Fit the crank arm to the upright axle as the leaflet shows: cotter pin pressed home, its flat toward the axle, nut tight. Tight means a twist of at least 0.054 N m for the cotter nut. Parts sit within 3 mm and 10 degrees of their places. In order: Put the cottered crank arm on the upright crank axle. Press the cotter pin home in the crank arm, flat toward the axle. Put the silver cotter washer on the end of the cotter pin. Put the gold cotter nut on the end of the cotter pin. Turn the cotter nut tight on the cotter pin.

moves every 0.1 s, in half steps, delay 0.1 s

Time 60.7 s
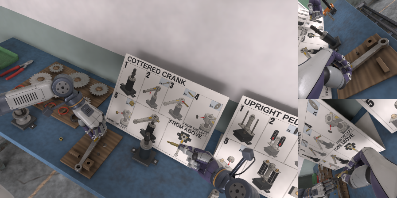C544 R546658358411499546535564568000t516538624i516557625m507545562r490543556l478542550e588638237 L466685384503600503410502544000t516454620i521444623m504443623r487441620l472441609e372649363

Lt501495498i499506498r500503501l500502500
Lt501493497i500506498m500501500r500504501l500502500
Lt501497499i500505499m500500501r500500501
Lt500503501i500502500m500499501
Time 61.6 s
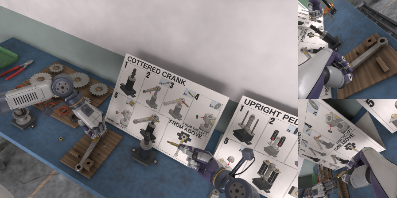C544 R546658358411499546535564568000t516538624i516557625m507545562r490543556l478542550e588638237 L466685384503600502410501543000t515458623i521445624m504446623r487442620l472445609e372649363

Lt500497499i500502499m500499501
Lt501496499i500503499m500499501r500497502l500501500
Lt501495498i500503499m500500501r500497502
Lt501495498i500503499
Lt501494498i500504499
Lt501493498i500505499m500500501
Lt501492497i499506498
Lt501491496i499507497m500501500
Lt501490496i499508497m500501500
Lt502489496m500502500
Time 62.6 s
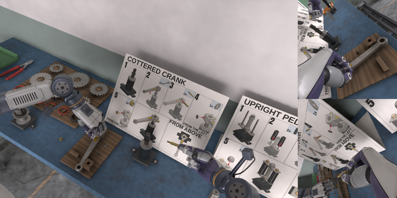C544 R546658358411499546535564568000t516538624i516557625m507545562r490543556l478542550e588638237 L465685384503600503410501543000t515455622i521446625m504448623r488441619l473447609e371649363

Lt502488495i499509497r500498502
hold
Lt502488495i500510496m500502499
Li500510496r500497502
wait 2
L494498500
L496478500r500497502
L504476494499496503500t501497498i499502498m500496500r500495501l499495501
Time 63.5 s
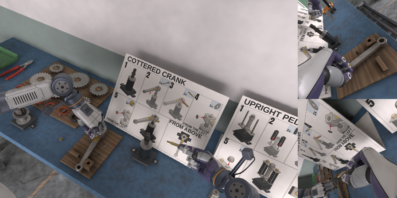C544 R546658359411500546535564568000t516538624i516557625m507545562r490543556l478542550e588638237 L465685384501600502410500543000t515454622i521447625m504448624r488438621l473447609e371649363

L511482485504492500500t500514502i500489501m500485502r500491501l498488501
L513492480506488500500t500525503i500483501m500481502r500489501l500481500
L513494480506488498500t500524503i500482501m500486501r500491501
L514494481506490498500t500515501m500490500l501491499
